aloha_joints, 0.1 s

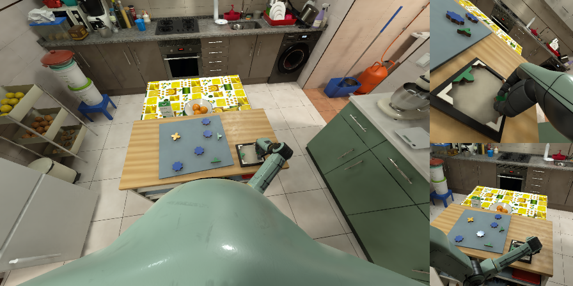R joints 43 14 90 29 -79 -50, 553 -291 31, 2 0 -100, 99 13 2, 5, tips 19 38 149, 22 71 150, 8 52 86, -13 48 77. Torso joints 780. Camera 100 -2 847, 54 -1 -84, -2 -100 0
[0.753, 0.252, 1.569, 0.507, -1.384, -0.867, 0.04, 0.019, 0.038, 0.149, 0.022, 0.071, 0.150, 0.008, 0.052, 0.086, -0.013, 0.048, 0.077, 0.780]

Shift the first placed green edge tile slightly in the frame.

[0.753, 0.256, 1.587, 0.505, -1.402, -0.856, 0.00, 0.021, 0.051, 0.145, 0.023, 0.059, 0.146, 0.008, 0.052, 0.083, -0.013, 0.048, 0.073, 0.780]
